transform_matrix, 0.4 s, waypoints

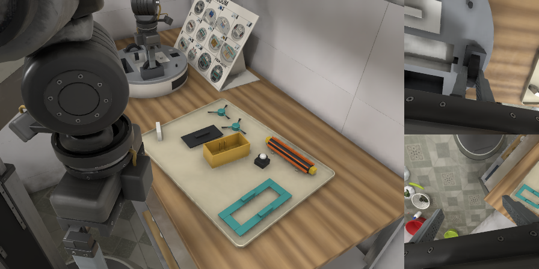R 348 -168 335, 0 0 -100, 0 100 0, 110. L 140 629 125, 0 0 -100, 58 -82 0, 16. Base. Camera 478 -370 668, -12 76 -64, 99 16 0
right matrix: -1.000 0.000 0.001 0.348 0.000 1.000 0.002 -0.168 -0.001 0.002 -1.000 0.335; gripper: 0.110
left matrix: 0.818 0.575 0.003 0.140 0.575 -0.818 -0.001 0.629 0.002 0.003 -1.000 0.125; gripper: 0.016
base: 0.000 0.000 0.000

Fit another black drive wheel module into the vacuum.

right matrix: -1.000 0.000 0.001 0.349 0.000 1.000 0.002 -0.168 -0.001 0.002 -1.000 0.335
left matrix: 0.816 0.578 0.004 0.140 0.578 -0.816 -0.003 0.629 0.001 0.004 -1.000 0.121; gripper: 0.000
